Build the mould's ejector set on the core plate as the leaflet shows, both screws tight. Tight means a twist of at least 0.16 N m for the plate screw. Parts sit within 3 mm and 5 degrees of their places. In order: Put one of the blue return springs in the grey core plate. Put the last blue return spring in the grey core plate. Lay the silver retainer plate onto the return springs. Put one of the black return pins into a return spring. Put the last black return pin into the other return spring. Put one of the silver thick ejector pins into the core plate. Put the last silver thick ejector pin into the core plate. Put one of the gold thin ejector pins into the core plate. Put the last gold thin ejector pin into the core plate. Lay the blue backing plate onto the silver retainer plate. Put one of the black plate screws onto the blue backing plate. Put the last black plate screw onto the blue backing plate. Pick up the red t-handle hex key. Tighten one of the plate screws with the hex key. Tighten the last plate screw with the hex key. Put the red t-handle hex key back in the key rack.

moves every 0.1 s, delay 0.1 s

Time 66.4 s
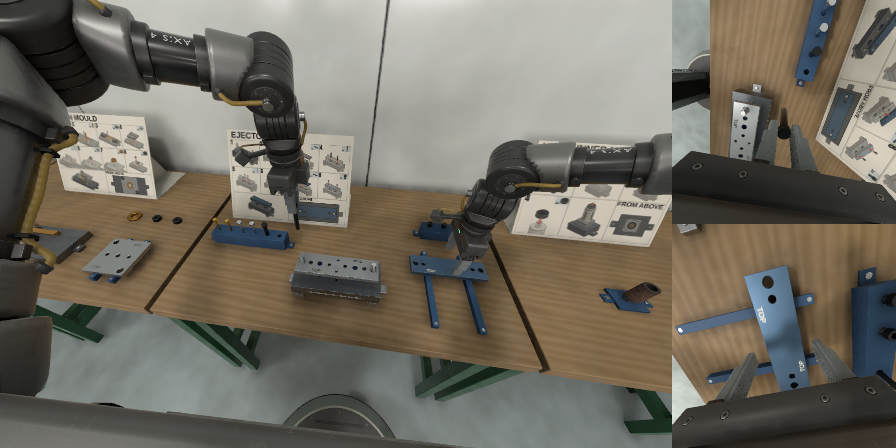C546 R580630340500600500514500599076e619531303 L475594352499600501514499599017e424507322

L541499472
L541500471e530498499
L540500472
L541500473
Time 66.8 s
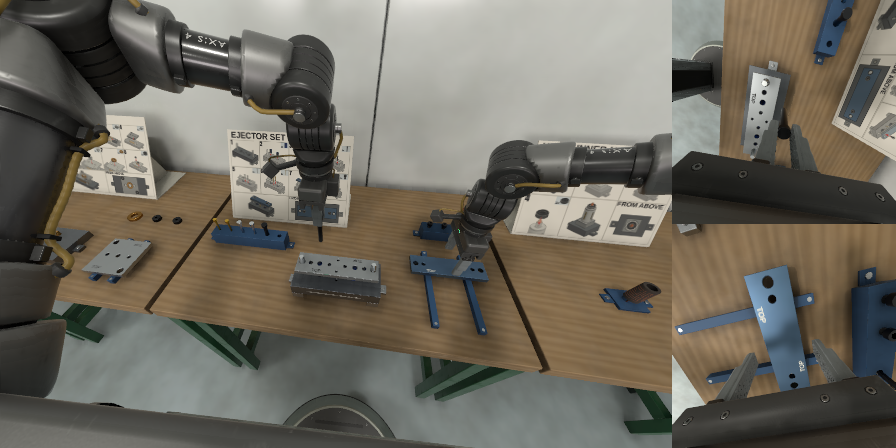C546 R580630340500600500514500599076e619531303 L491593341499600501514499599017e435506323

L538501475
L534503478
L525507482
L518510487
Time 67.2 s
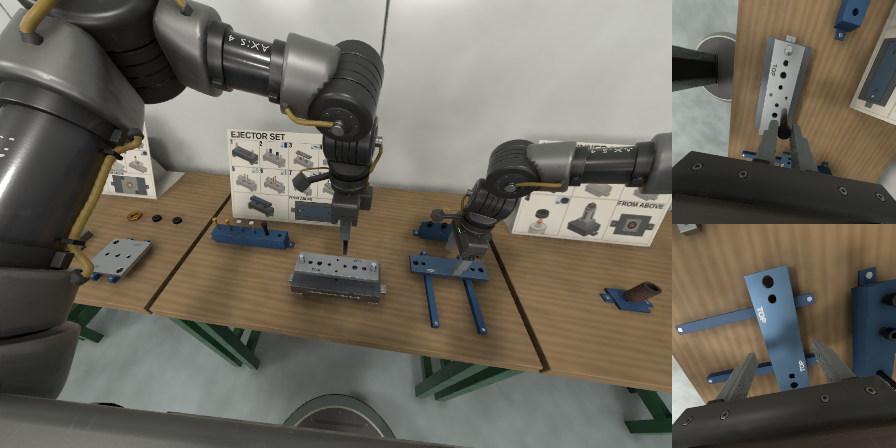C546 R580630340500600500514500599076e619531303 L506594332499600501514500599017e447507322

L509510492
L504508497e504503501
hold
L500502500
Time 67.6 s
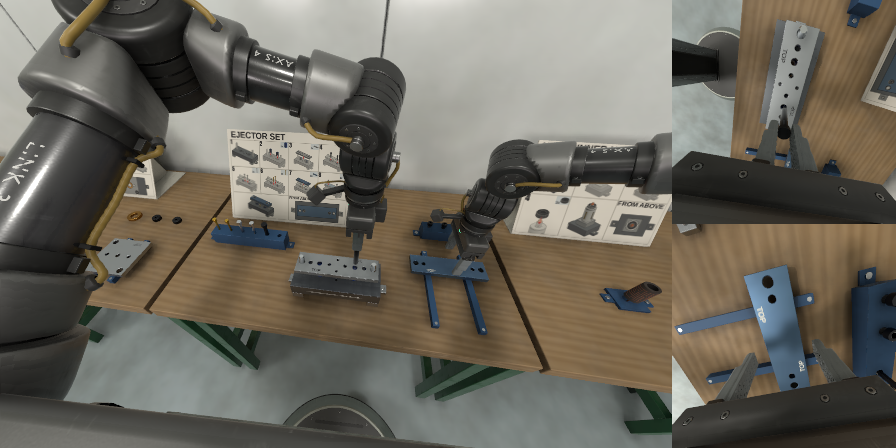C546 R580630340500600500514500599076e619531303 L511597328500600500514500599017e452509322

hold
hold
L499501499
L499503499
L499504499
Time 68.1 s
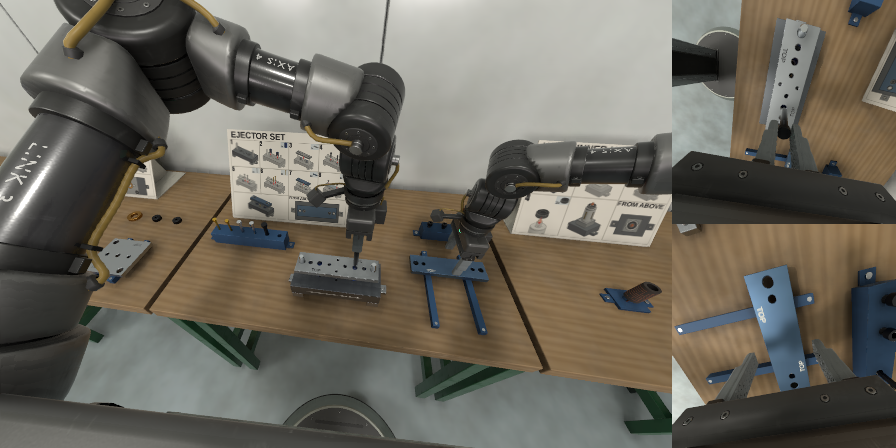C546 R580630340500600500514500599076e619531303 L511598328500600500514500599017e452509322

L499505499
L499504499
L499504500
hold
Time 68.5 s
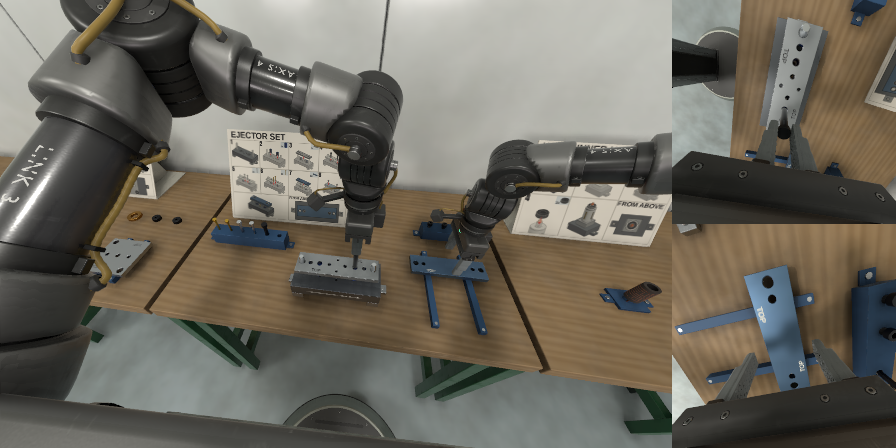C546 R580630340500600500514500599076e619531303 L511600328500600500514500599017e452510323

hold
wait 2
L501500500
L501502500
L500504500
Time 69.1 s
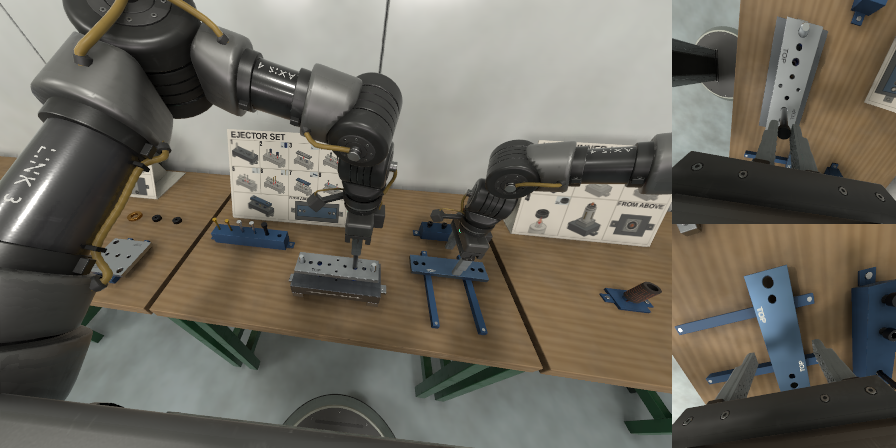C546 R580630340500600500514500599076e619531303 L511601328500600500514500599017e452511323

L499505499
L499506499
L500506499
L500506500
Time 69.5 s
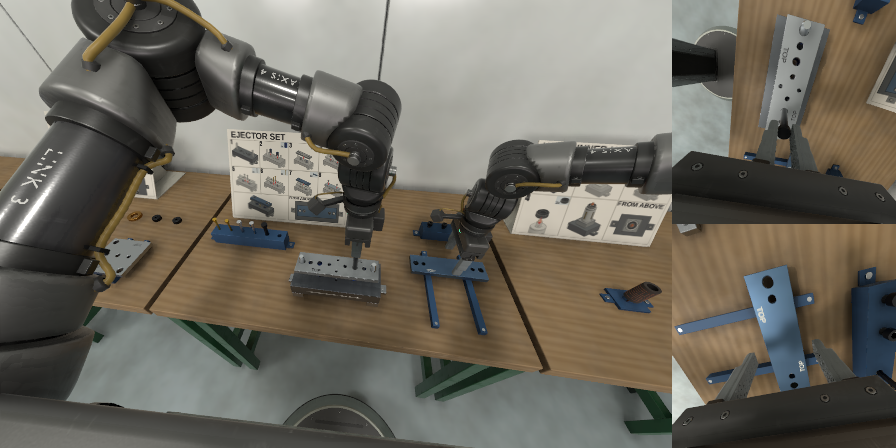C546 R580630340500600500514500599076e619531303 L511603328500600500514500599017e453512324

L500506500
L500506500
L500506499
L500506499
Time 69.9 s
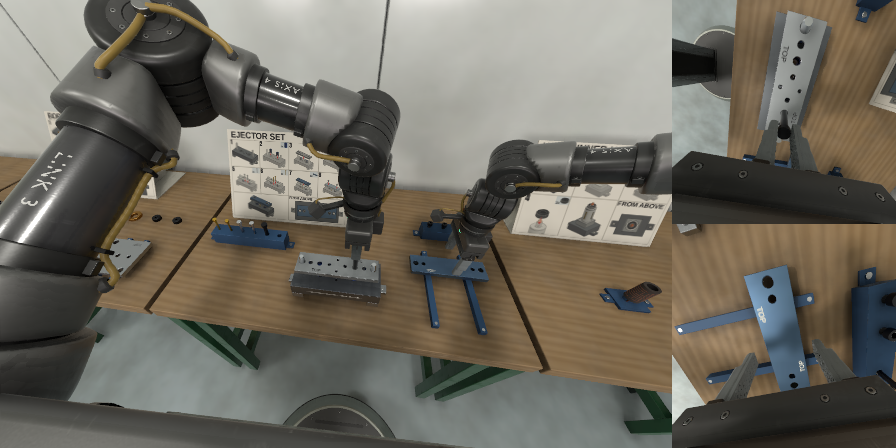C546 R580630340500600500514500599076e619531303 L511606328500600500514500599017e453514325

L500506499
L500506500
L500506500
L500505500
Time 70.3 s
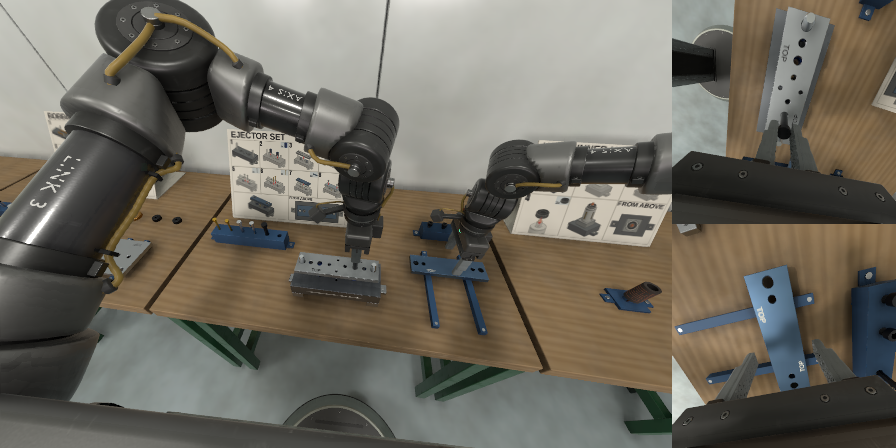C546 R580630340500600500514500599076e619531303 L511608328500600500514500599017e454516325

L500505500
L499505500
L499506500
L500506500
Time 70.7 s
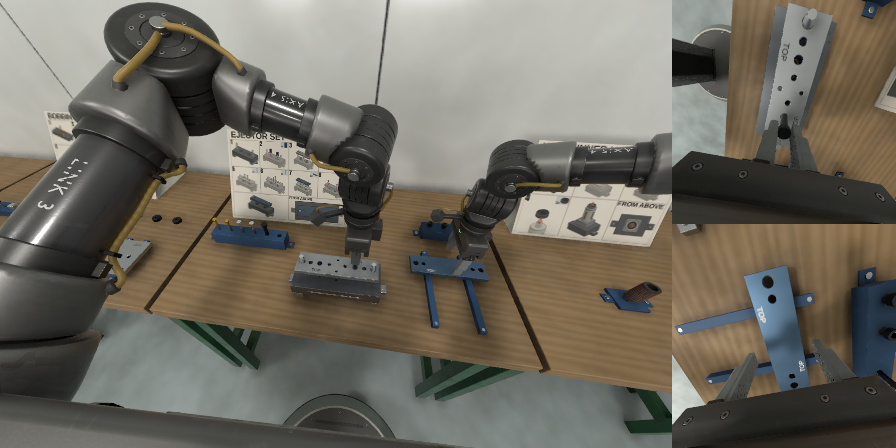C546 R580630340500600500514500599076e619531303 L511610328500600500514500599017e454517326

L500507499
L500506499
L500506500
L500506500
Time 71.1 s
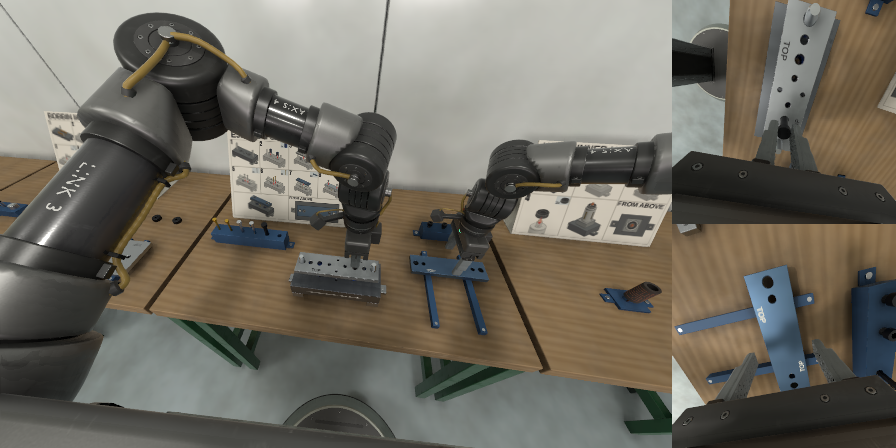C546 R580630340500600500514500599076e619531303 L511613328500600501514500599017e454519327

L500506500
L500506499e501501500
L500506499
L500506499
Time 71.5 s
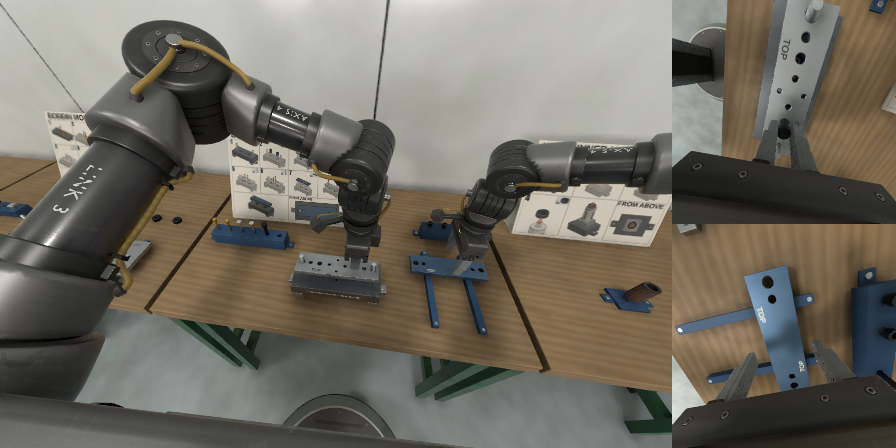C546 R580630340500600500514500599076e619531303 L511615328500600500514500599017e455521327

L500506499
L499506499
L499506499
L499506499
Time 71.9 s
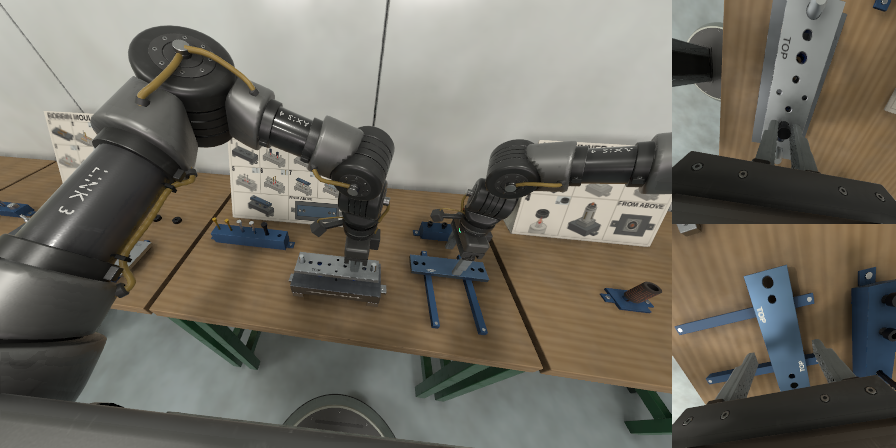C546 R580629340500600500514500599076e619531303 L511618328500600501514499599017e455522327

L499506499
L499504499
hold
hold
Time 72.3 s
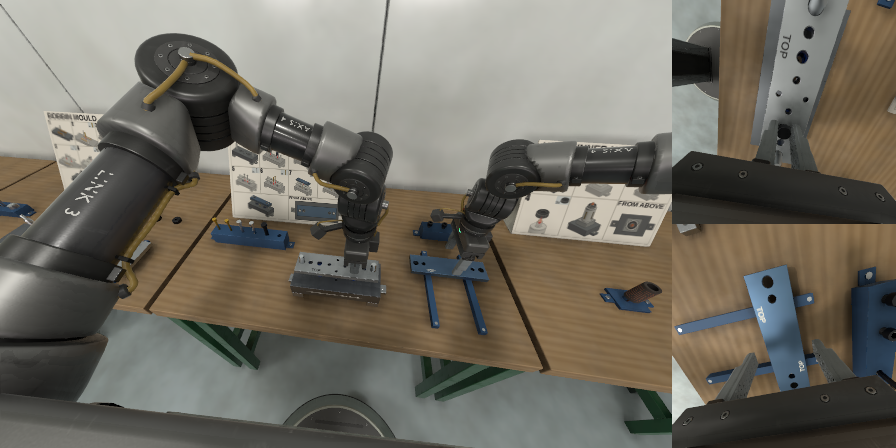C546 R580630340500600500514500599076e619531303 L511620328500600501514499599017e455523328

L499500499499500500511
hold
hold
L500500499
hold
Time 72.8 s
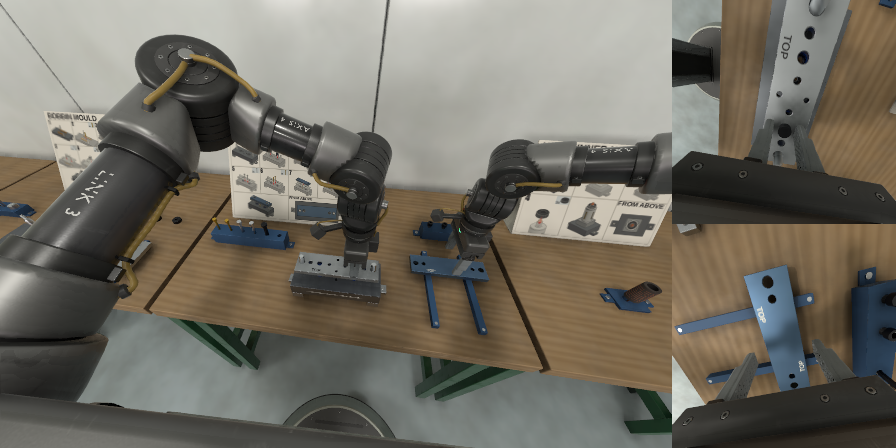C546 R580629340500600500514500599076e619531303 L511620328500600500514500599028e455524328

L501498500
L500494501
L500493501
hold
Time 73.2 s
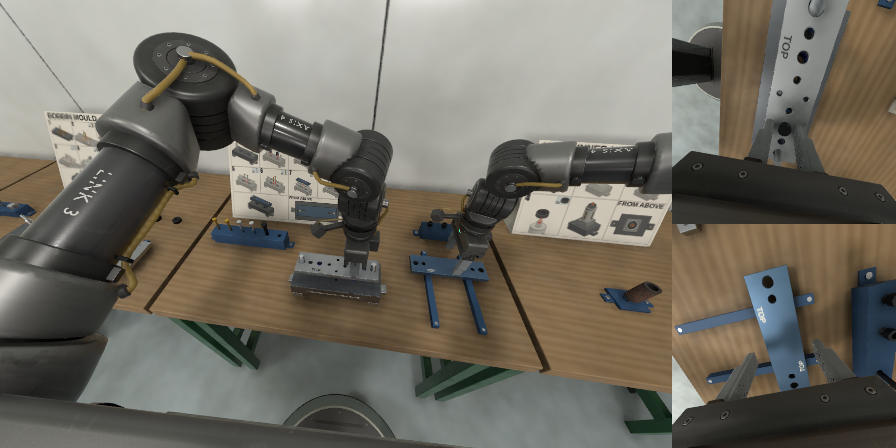C546 R580629340500600500514500599076e619531303 L511619328500600500514500599028e455523328

hold
hold
L500497500
L499492500
L496485502
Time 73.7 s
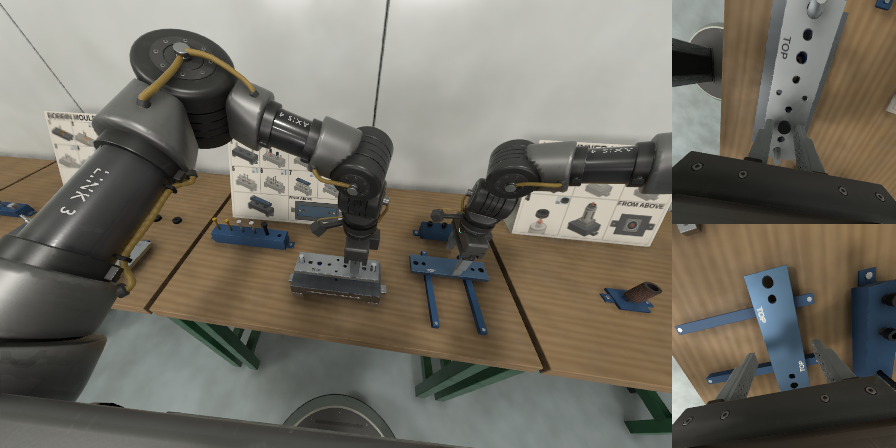C546 R580629340500600500514500599076e619531303 L511617328500600500514500599028e455522328

L492482505
L481484511
L470490516
L461496522e464493502
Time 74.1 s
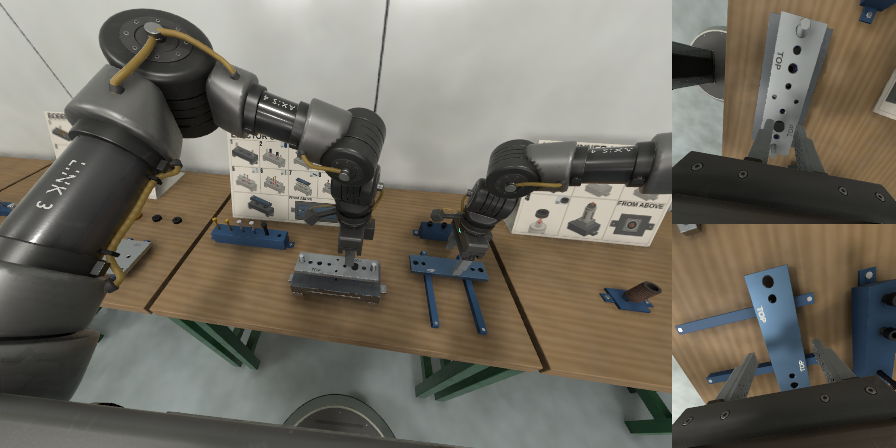C546 R580629340500600500514500599076e619531303 L506611331500600500514500599028e451518327

L458500526
L456500528
L457500527
L457499525
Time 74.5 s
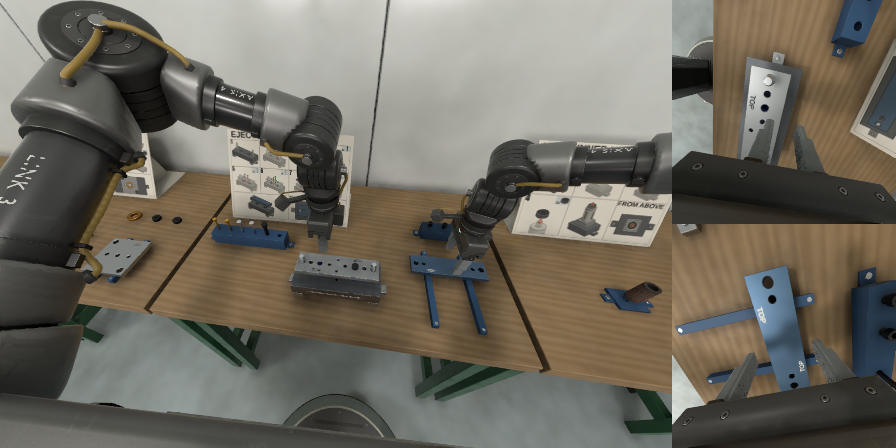C546 R580629340500600500514500599076e619531303 L490611340500600500514500599028e437517328

L459500524
L458500525
L458500526e471499496
L457500525
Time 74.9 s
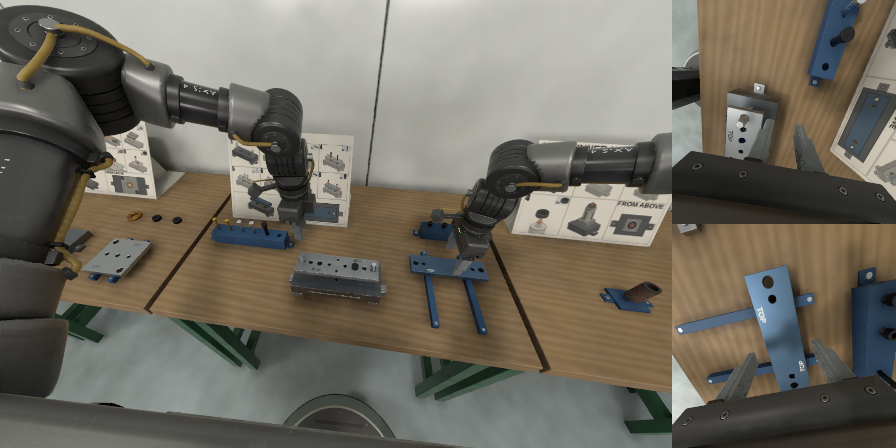C546 R580629340500600500514500599076e619531303 L474611350500600499514501599028e423518328

L457499523
L456500523
L457501524
L461505523e483503496
